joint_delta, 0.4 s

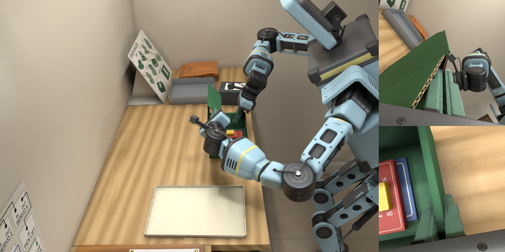R joints 121 26 -103 117 -121 76 -93, 497 -56 46, 43 8 -90, 18 -98 0, 9. L joints 74 55 -42 99 -32 50 -33, 541 178 203, 17 -99 -1, -71 -13 69, 2. Torso joints 367. Base. Camera 266 1580 970, 23 -84 -50, -97 -22 -7

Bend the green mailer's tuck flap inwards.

R497500496500495499501491 L543535442526552465656499 T499 B500500500
